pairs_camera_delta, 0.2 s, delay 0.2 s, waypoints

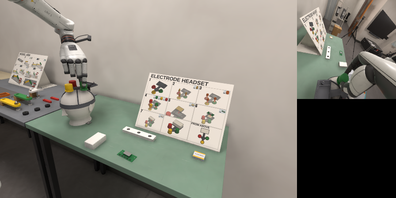R -331 -84 819, 0 93 37, 54 31 -78, 15, tips 22 41 176, 22 91 178, 9 64 89, -15 61 79, -31 60 72. Base. Camera 1210, 4 -93 -36

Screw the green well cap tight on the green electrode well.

position x=+0 y=+2 z=+1 rotation rx=-1.0 ry=-0.6 rz=+1.4 grip=-14 thumb thumb_x=+2 thumb_y=+17 thumb_z=-4 index index_x=+2 index_y=-16 index_z=-4 middle middle_x=+0 middle_y=-1 middle_z=+0 ring ring_x=+0 ring_y=+0 ring_z=+0 little little_x=+2 little_y=-2 little_z=+1 | base forward=+0 left=+0 turn_left=+0.0
